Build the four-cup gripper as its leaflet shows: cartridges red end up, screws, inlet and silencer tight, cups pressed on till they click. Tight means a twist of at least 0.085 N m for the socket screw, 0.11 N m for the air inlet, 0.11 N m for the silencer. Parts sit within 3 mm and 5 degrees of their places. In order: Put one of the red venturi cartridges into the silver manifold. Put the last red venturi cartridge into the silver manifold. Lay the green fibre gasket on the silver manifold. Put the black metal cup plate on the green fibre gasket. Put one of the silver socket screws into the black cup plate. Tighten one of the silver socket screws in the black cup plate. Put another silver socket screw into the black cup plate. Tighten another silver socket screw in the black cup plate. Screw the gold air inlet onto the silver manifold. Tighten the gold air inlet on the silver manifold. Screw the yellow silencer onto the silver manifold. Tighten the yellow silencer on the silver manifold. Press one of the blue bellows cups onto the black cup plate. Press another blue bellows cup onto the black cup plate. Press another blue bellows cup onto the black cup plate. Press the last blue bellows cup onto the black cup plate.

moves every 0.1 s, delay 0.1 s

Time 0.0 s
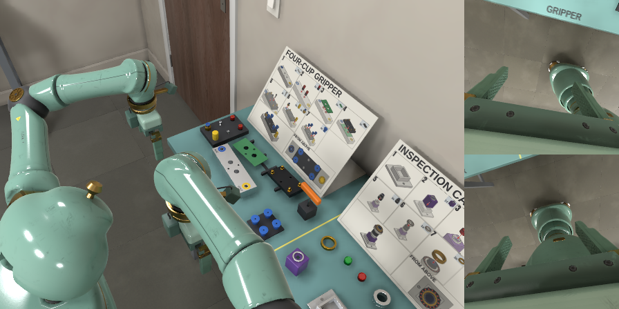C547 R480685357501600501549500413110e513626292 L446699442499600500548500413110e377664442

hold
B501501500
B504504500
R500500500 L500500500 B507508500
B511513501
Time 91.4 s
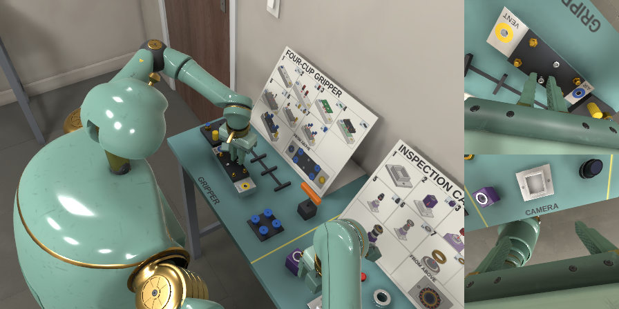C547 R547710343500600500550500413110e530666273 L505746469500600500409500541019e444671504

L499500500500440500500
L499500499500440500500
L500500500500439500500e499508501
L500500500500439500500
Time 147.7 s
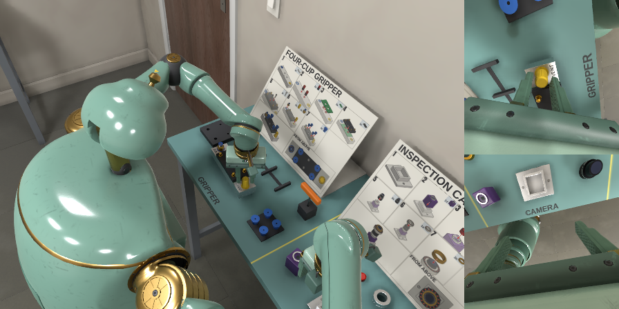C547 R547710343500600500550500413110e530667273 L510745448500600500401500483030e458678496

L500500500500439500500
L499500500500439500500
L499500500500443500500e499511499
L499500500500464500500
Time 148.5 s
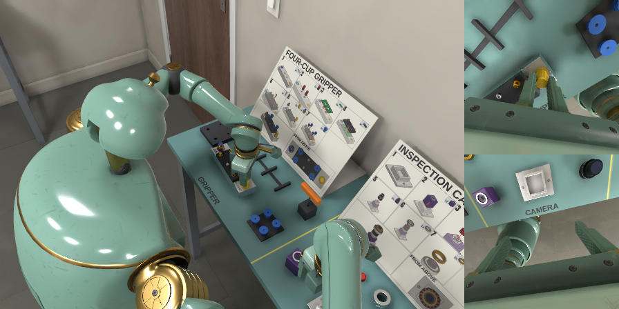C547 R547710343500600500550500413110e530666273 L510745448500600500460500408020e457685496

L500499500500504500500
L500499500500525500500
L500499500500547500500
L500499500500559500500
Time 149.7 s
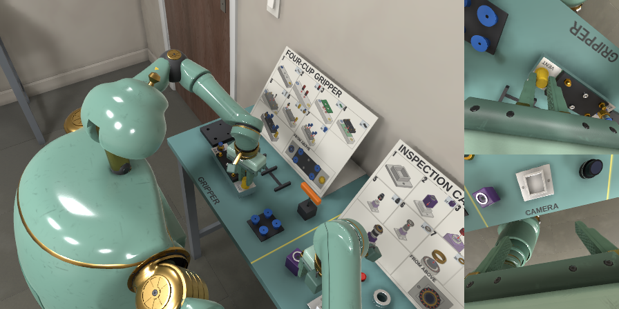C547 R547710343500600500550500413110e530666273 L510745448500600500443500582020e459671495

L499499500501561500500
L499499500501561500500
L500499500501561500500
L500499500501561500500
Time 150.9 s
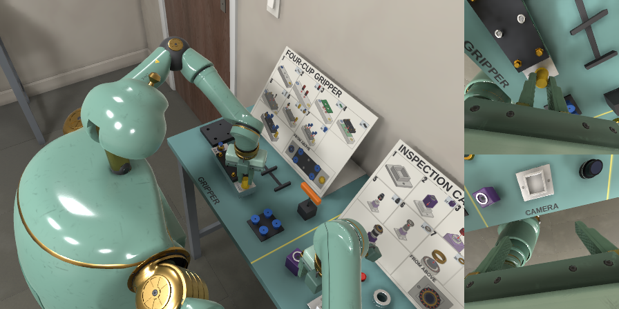C547 R547710343500600500550500413110e530666273 L510745448500600500588500453020e461660492

L500499500501561499500
L500499500501561499500
L500499500501561500500
L500499500501561500500
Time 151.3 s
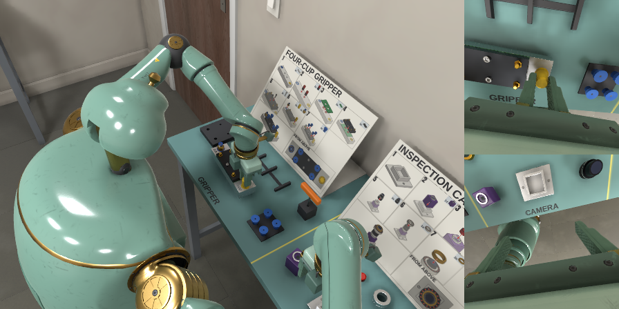C547 R547710343500600500550500413110e530666273 L510745448500600500520500402020e462657490

L500499500501557500500
L500499500501537500500
hold
hold
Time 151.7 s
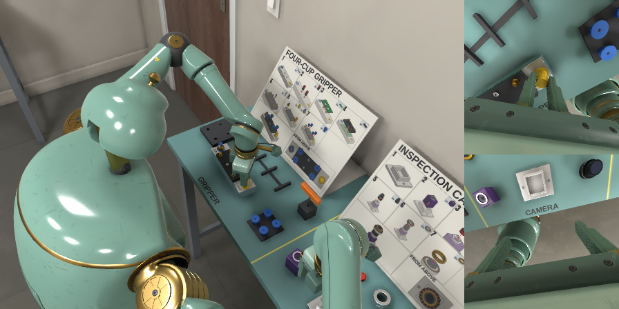C547 R547710343500600500550500413110e530666273 L510745448500600500466500406020e462656490

hold
L500499500501500500510
hold
hold
hold
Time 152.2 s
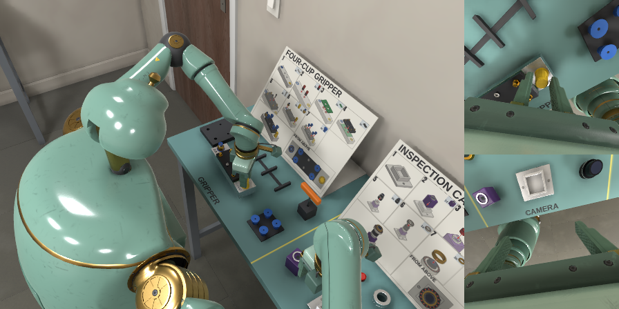C547 R547710343500600500550500413110e530666273 L510745448500600500466500406030e462656490

L499499500500487500500e500497499
L499499500500463500500
L499500500500446499500
L499500500499440499500
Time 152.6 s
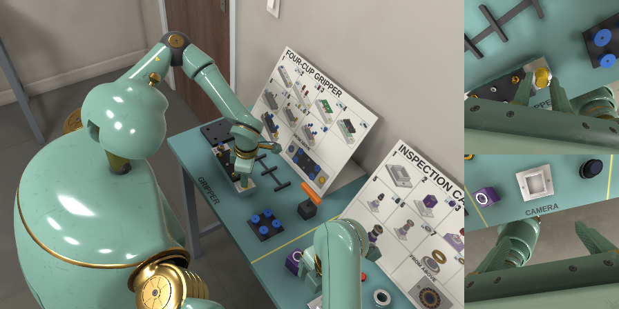C547 R547710343500600500550500413110e530666273 L510745448500600501499501400030e462656490

L499500500499439500500
L500500500499438500500
L500499500500439500500
L500499500500439500500
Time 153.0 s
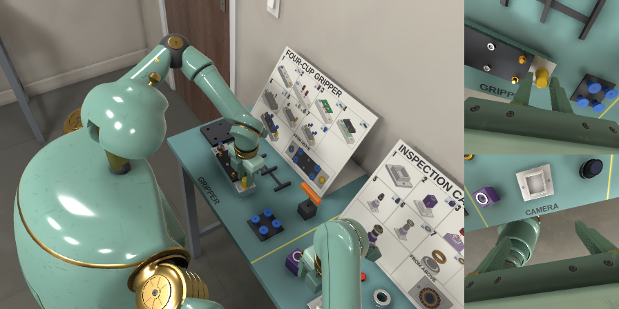C547 R547710343500600500550500413110e530666273 L510745448500600500578500437030e462659491

L500500500500439499500
L500500499499439499500
L499500500499439500500
L499499500500439500500
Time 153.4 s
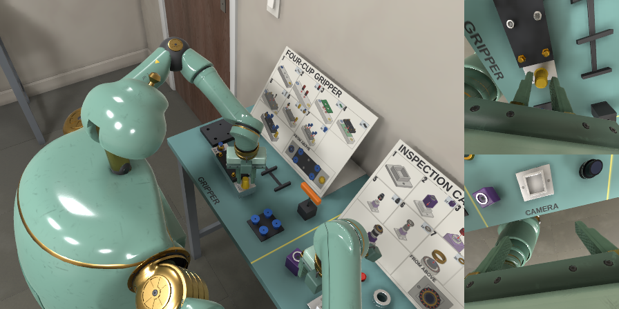C547 R547710343500600500550500413110e530666273 L510745448500600500598500520030e461662493

L499500500500439500500
L500500499500439499500e499506502
L500500500500439499500
L499499500500439500500
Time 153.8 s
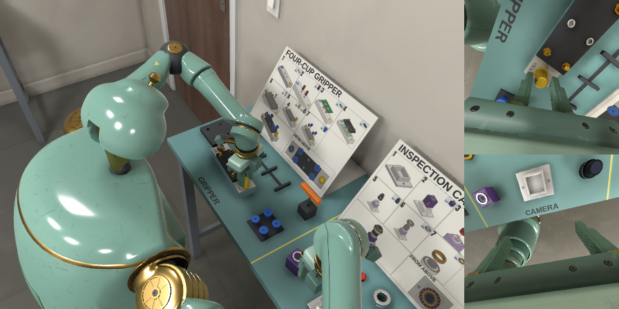C547 R547710343500600500550500413110e530666273 L510745448500600500546499589030e460666494

L499499500499439500500
L500500500499439500500
L500500500500438500500
L499500500500438500500
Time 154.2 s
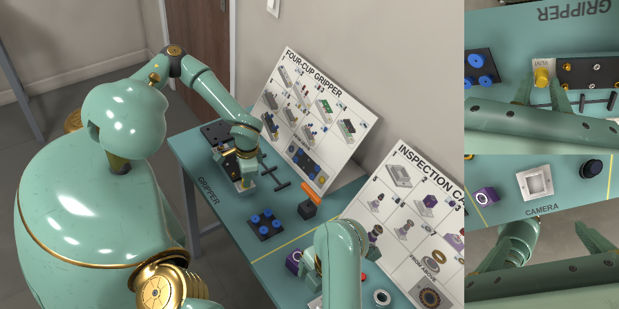C547 R547710343500600500550500413110e530666273 L510745448500600500460500592030e459671495

L499500499500439500500
L500500500500440500500
L500500500500439500500
L500499500500439500500
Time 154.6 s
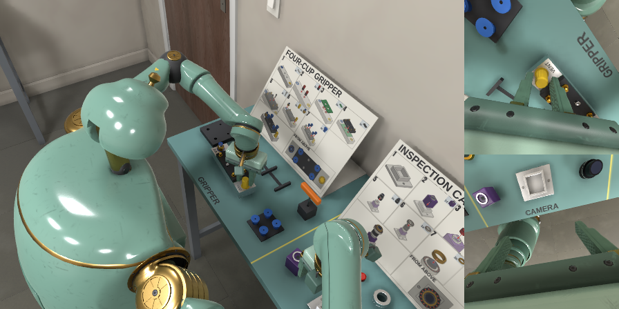C547 R547710343500600500550500413110e530666273 L511745448500600500404500527030e458676496

L499499499500439500500
L499500499500439500500e499511500
L499500500500438500500
L500500500500439500500
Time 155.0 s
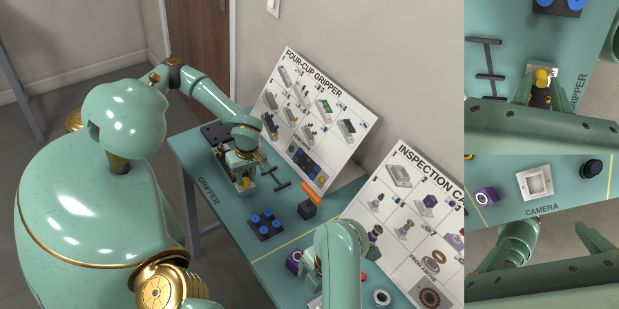C547 R547710343500600500550500413110e530666273 L510745447500600500426500433030e458681496

L500500500500452500500
L500500500500476500500
L499500500500494500488
hold
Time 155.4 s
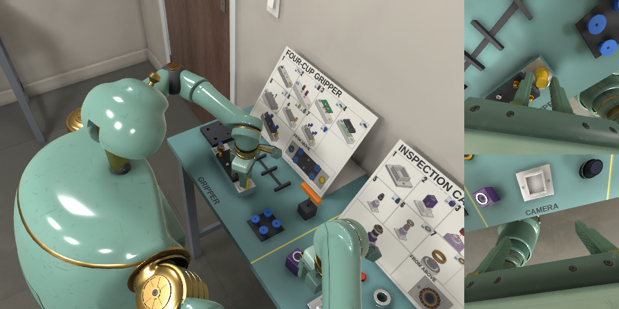C547 R547710343500600500550500413110e530666273 L511745448500600500461500408029e457685496

hold
L499499500500500500495
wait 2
L499500500500513500500
L499500500500537500500
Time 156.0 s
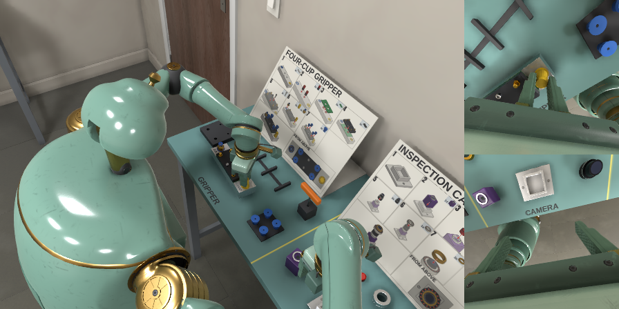C547 R548710343500600500550500413110e530666273 L510745448500600500460500409020e457684496

L500500500500555500500
L500499500500561500500
L499499500500561500500
L499499500501561500500
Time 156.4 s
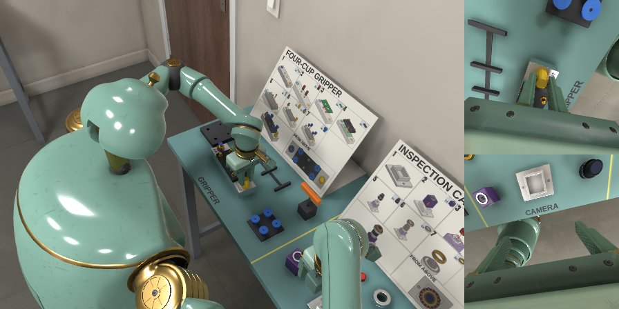C547 R547710343500600500550500413110e530666273 L510745448500600500407500463020e458679496

L499499500501561500500
L500499500501561500500
L500499500500561500500
L500499500500561500500
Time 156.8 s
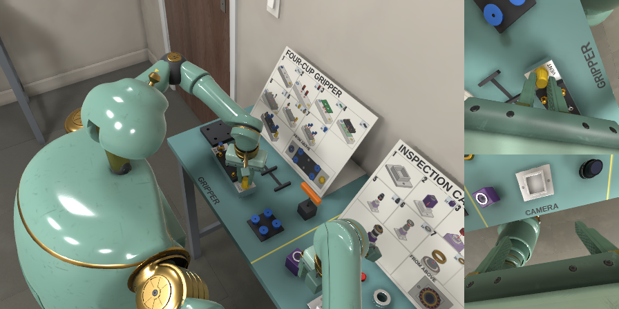C547 R547710343500600500550500413110e530666273 L510745448500600500413500549020e459674496

L500499500501561500500
L500499500501561499500
L500499500500561499500
L500499500500561500500e503486496
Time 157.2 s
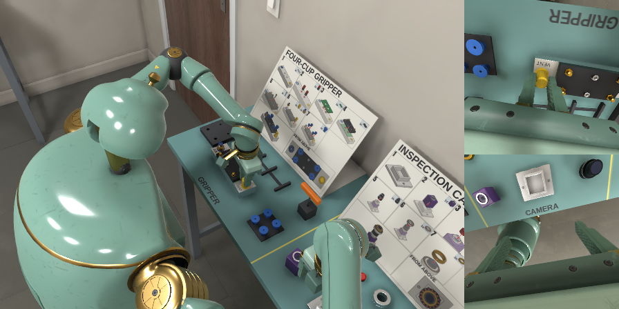C547 R547710343500600500550500413110e530666273 L510745448500600500483500599020e460669495

L500499500501561500500
L500499500501561500500
L500499500501561500500
L500499500500561500500
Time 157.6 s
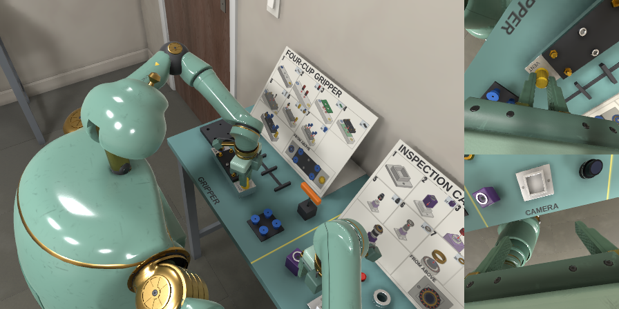C547 R547710343500600500550500413110e530666273 L510745448500600500566500575020e461664493

L500499500500561500500
L500499500501561500500
L500499500501561500500
L500499500500561500500
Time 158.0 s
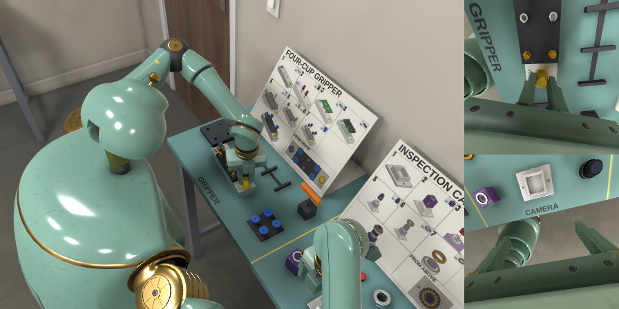C547 R547710343500600500550500413110e530666273 L510745448500600500600500496020e461661492

L499499500500561500500
L499499500501561500500
L499499500501561500500
L499499500501562500500
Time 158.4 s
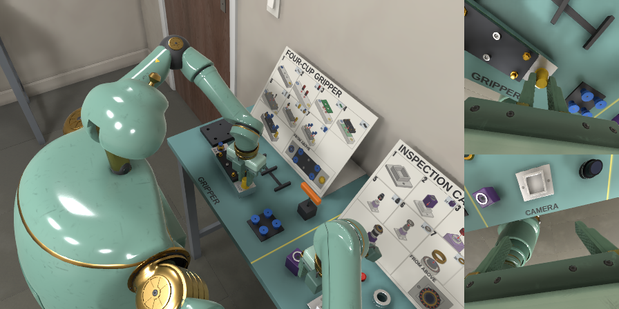C547 R548711343500600500550500413110e530666273 L510746448500600500560500420020e462658491

L499499500501561500500
L499499500501561500500
L499499500501548500500
L499499500501524500500
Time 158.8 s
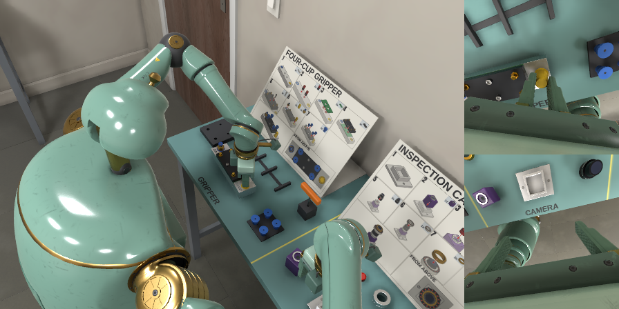C547 R548711343500600500550500413110e530666273 L510746448500600500477500403020e462656490

hold
hold
L499499500500500500510
L499499500500501500509
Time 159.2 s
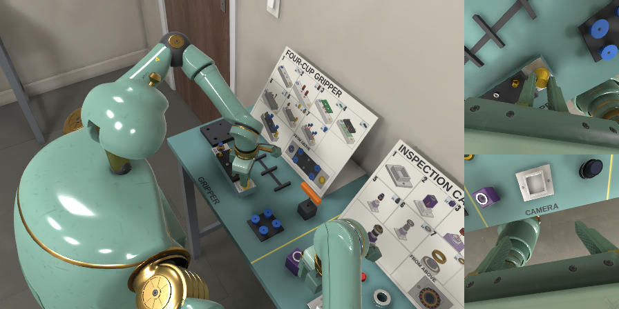C547 R548710343500600500550500413110e530666273 L510746448500600500466500406020e462656490

hold
hold
L500500500500496500500
L500499500500480500500
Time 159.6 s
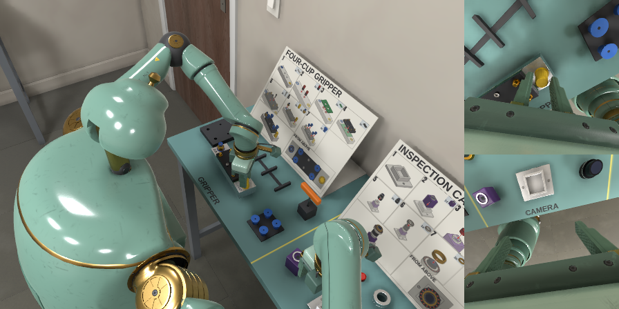C547 R547710343500600500550500413110e530666273 L510745448500600500466500406029e462656490

L500499500500463500500e500500500
L500500500500454500500
L499500500500455500500
L499500500499472500500
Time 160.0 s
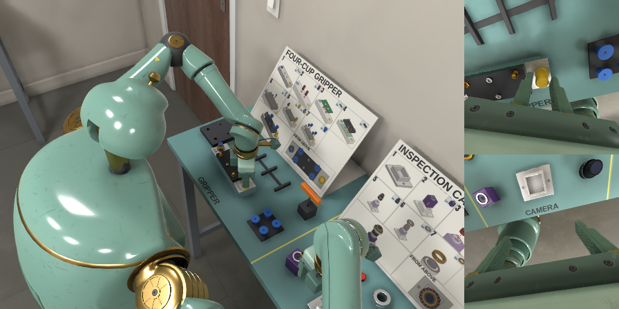C547 R547710343500600500550500413110e530666273 L510746448500600501518501402029e462657490

L500499500500489500488
hold
hold
hold
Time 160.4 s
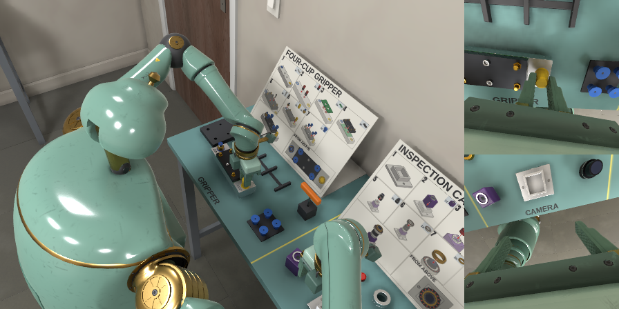C547 R547710343500600500550500413110e530666273 L510746448500600501535501406020e462657490

L500499500500504499496
L500499500500520499500
L499499500500537500500
L499499500500546501505
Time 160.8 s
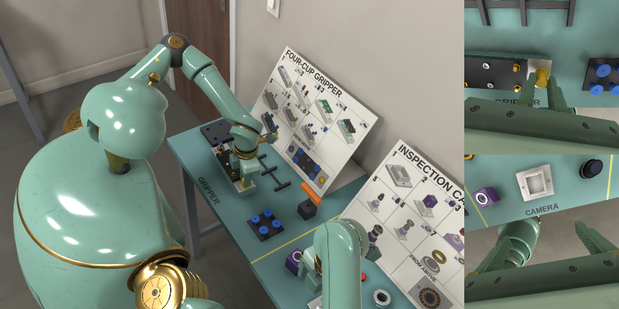C547 R547710343500600500550500413110e530666273 L510746448501600500516500401021e462656490

L499499500500545500500
L499499500501529500500
L499499500501512500500
hold
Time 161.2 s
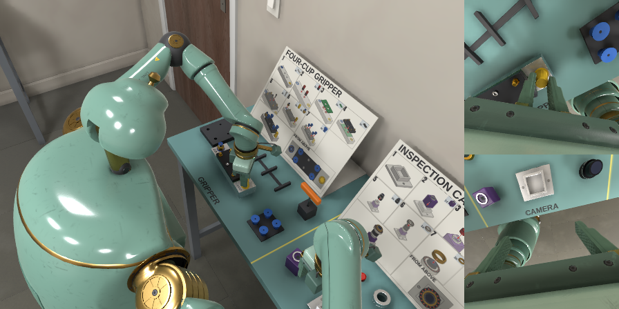C547 R547710343500600500550500413110e530666273 L510746448500600500466500406020e462655489

hold
L500499500500500500510
L500499500500500500509
hold
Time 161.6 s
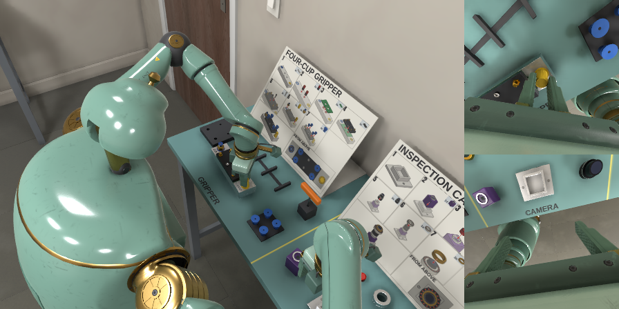C547 R547710343500600500550500413110e530666273 L510745448500600500466500406030e462655489

hold
L499499499
L499494499
L499487499
L500475498500498500500
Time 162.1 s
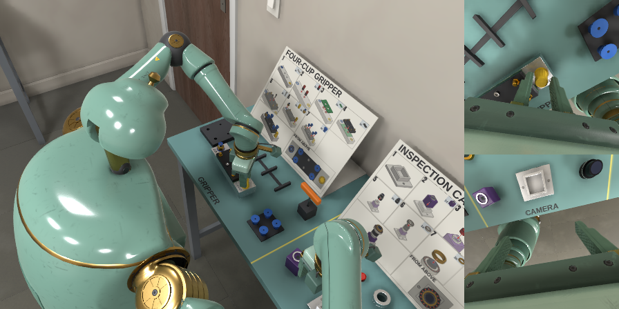C547 R547711343500600500550500413110e530666273 L510744448500600501466501406029e462654489

L501469492500494500504
L505481476500480500500
L509501460499467500500
L512513451499460500500
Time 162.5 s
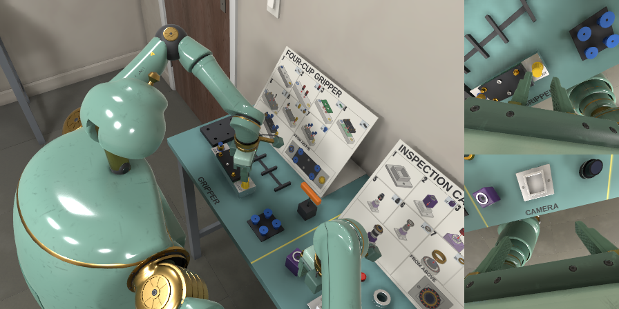C547 R547710343500600500550500413110e530666273 L511735441500600501485501401033e466650485

L511516451499460500500e533511469
L509516456500464500500e529512470
L508516463500470499500
L505514477499481499500
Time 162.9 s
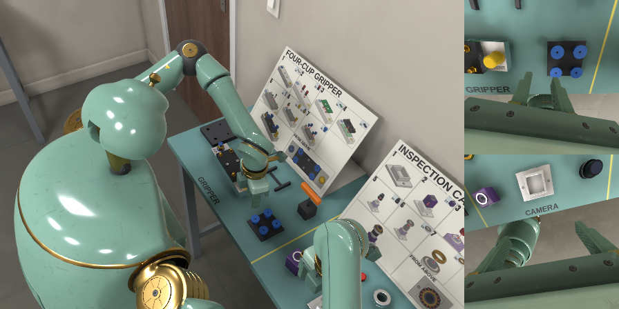C547 R548710343500600500550500413110e530666273 L516742422499600501538501408033e478656472

L502513489499491499500
L501507498
L500503499
L499500500500500500500
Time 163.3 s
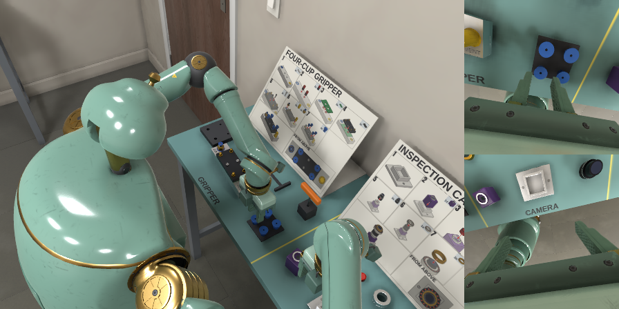C547 R547710343500600500550500413110e530666273 L517746418500600501550500413033e480659470

hold
L499500500
L499503500
L499507501
L499508502
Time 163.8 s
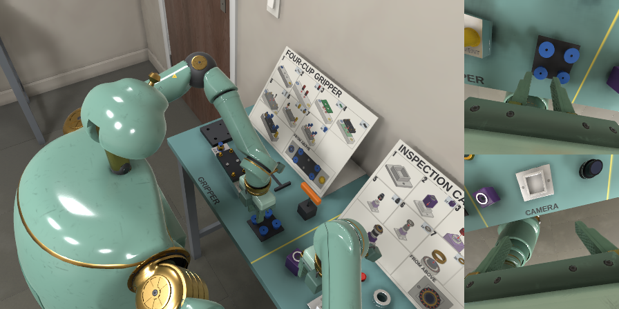C547 R547710343500600500550500413110e530666273 L517747418500600501550500413033e480659471

L500509501
L500513501
L500516500
L499512500
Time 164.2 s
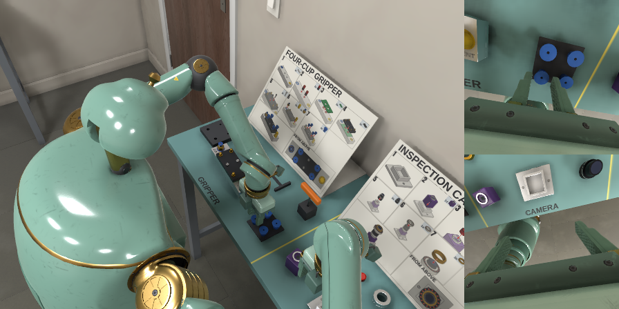C547 R547710343500600500550500413110e530666273 L517752418500600501550500413033e481663470

hold
hold
L500499500
L500499500500500500487
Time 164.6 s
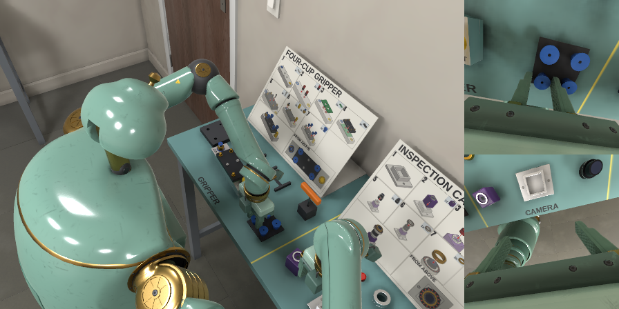C547 R547710343500600500550500413110e530666273 L516754418500600501550500413033e481664470

hold
hold
hold
L500497500
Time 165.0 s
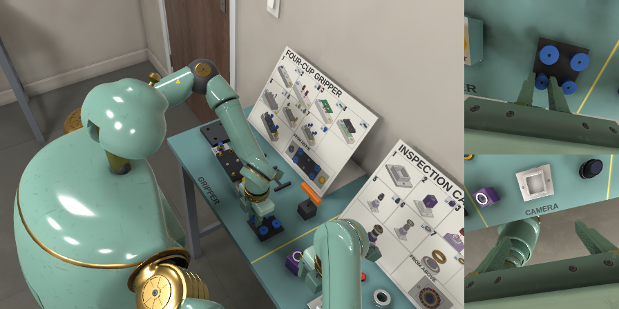C547 R547710343500600500550500413110e530666273 L517754418500600501550500413022e481664470

L499491500
L499481501
L499470502
L495467511
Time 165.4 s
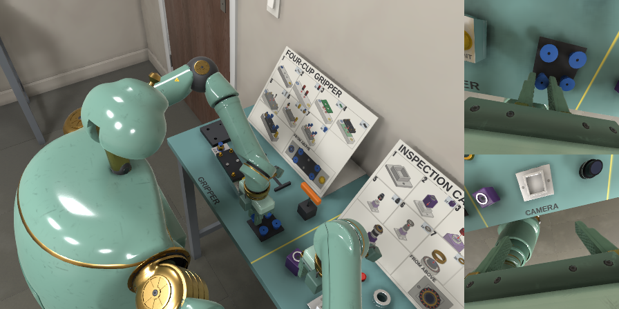C547 R547710343500600500550500413110e530666273 L517749419500600500550500413022e479659471

L488471525500501500500
L482480538
L479489544500501500500
L478495547500502501500
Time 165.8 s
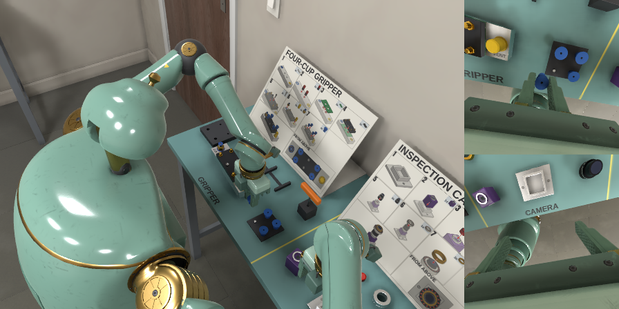C547 R547710343500600500550500413110e530666273 L511738430501600500549500413022e468652483

L478496547
L478496548
L477496549501501500500
L477497548501502500500
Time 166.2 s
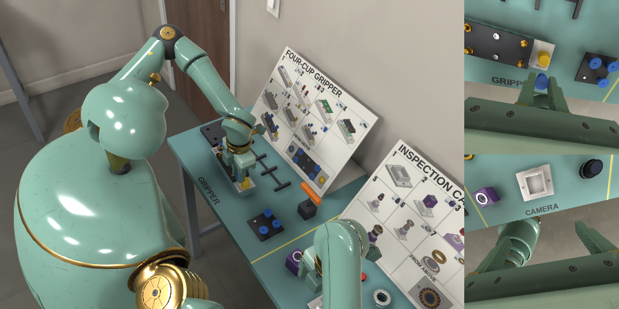C547 R547710343500600500550500413110e530666273 L502736452501600500547500412022e452650495

L477497548
L479497545500502501500
L480498541e463509515
L485501532e473511511
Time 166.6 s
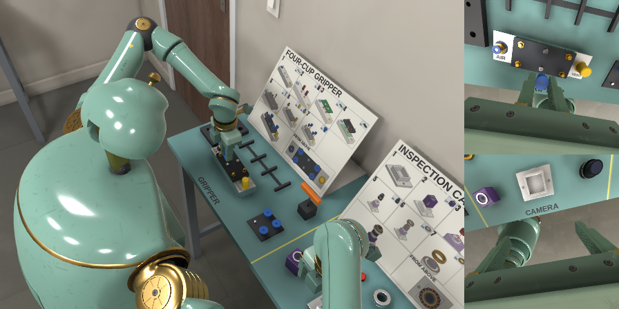C547 R547710343500600500550500413110e530666273 L494735469501600499545499411022e434652503

L491506519e485510507
L496507509e496508503
L498504503
L499500501501500500500
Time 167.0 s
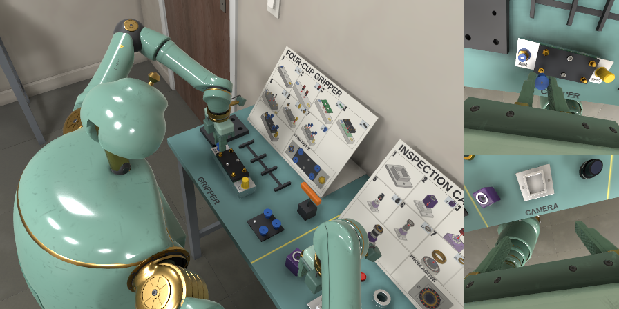C547 R547711343500600500550500413110e530666273 L491737476500600500545500410022e430655505

L499499500501500500497
hold
hold
L500500500500500500504
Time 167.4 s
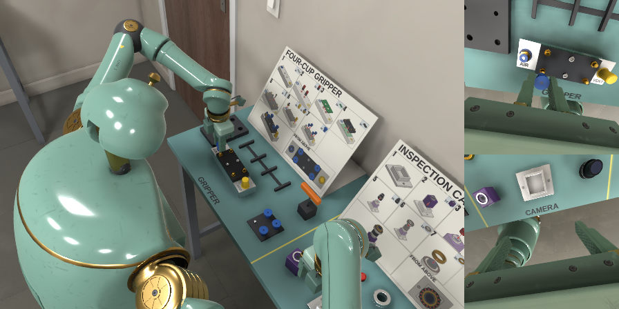C547 R547710343500600500550500413110e530666273 L491737476500600500545500411024e430655505

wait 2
L500504499500500500490
L499509498
L499510498
L499508499
